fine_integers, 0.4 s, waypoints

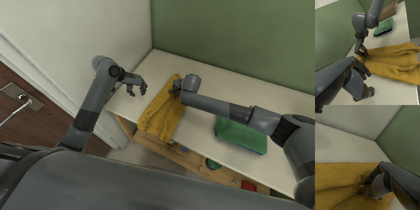R 593 -6 812, 0 0 -100, 94 35 0, 0, tips 16 37 124, 24 51 125, 6 51 125, -13 49 121. L 489 195 893, 0 0 -100, -50 86 0, 30, tips 17 -23 123, 26 -70 125, 6 -70 125, -15 -70 121. Base. Head 11 57. Camera 118 14 1400, 53 11 -84, 20 -98 0
59325,-612,81178,-17932,-25731,9,0,1590,3696,12419,2378,5054,12468,560,5070,12509,-1271,4871,12121,48854,19478,89262,8209,-30315,16,2989,1724,-2344,12337,2558,-6960,12468,560,-7006,12465,-1467,-7033,12114,0,0,0,1995,10016

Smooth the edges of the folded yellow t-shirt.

59241,-424,81365,-17931,-25731,7,45,2090,6896,11019,2178,3254,11668,560,4046,12066,-1221,4716,12098,48858,19477,89260,8209,-30315,15,3067,1696,-2271,12400,2522,-6974,12468,560,-7010,12461,-1512,-7057,12115,0,0,4,1995,10016
